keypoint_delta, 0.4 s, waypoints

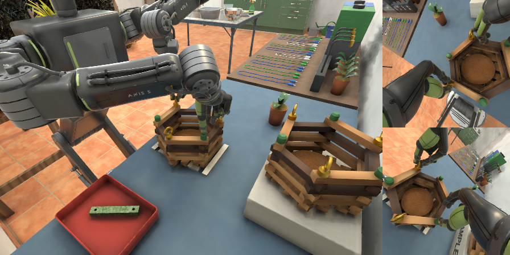R 35 335 438, -1 100 -1, 40 1 92, 34, tips 15 22 124, 24 71 126, 7 72 126, -10 40 66, -21 39 60. L -60 331 585, -31 94 -13, -86 -34 -38, 2, tips 15 -37 124, 23 -51 126, 6 -58 124, -10 -40 66, -21 -39 59. Base. Camera 482, -2 62 78, 100 3 0

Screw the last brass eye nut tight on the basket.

R500508499501500506498499498t500502500i500500500m500500500r500500500l500500500 L502500471499500567492497541t502482493i498507496m500506498r500500496l501499496 B500500500
